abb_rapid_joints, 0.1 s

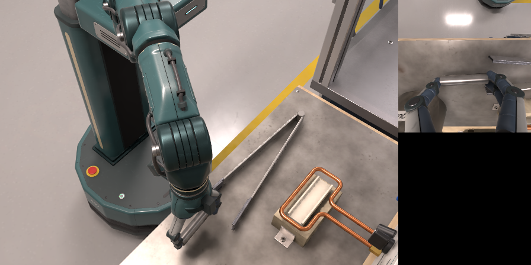R joints 38 -4 57 42 3 77 -127, 561 -335 41, 8 0 -100, -4 100 0, 74, tips 0 -45 122, 10 43 123, -10 42 123. Torso joints 655. Camera 780 -579 753, -39 45 -81, 75 66 0
MoveAbsJ [38.1,-4.3,57.3,41.7,2.6,77.1,-126.7], vmax, fine, tool0;
g_MoveTo 73.5;
Set_thumb [0.0,-45.3,122.4];
Set_index [9.7,42.9,123.2];
Set_middle [-9.7,42.4,123.3];
Set_torso [654.9];

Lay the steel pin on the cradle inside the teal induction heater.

MoveAbsJ [37.7,-4.3,56.4,40.7,2.9,78.5,-126.3], vmax, fine, tool0;
g_MoveTo 58.6;
Set_thumb [0.0,-19.6,119.8];
Set_index [9.7,22.2,121.4];
Set_middle [-9.7,22.0,121.5];
